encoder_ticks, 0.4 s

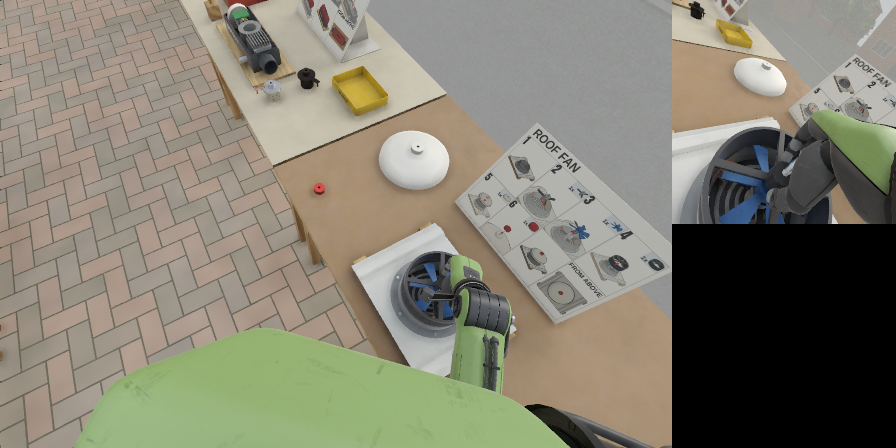R joints -18 2 114 -59 12, 388 -162 151, 1 9 -100, 99 -15 0, 23, tips 15 21 124, 15 73 125, 6 44 74, -10 40 66. Torso joints 912. Base. Camera 111 16 867, 44 12 -89, 26 -96 0
1846,2070,3343,1379,2179,23,15,21,124,15,73,125,6,44,74,-10,40,66,912,0,0,2048

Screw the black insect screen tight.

1846,2071,3351,1372,2179,23,15,21,124,15,73,125,6,44,75,-10,40,66,912,0,0,2048
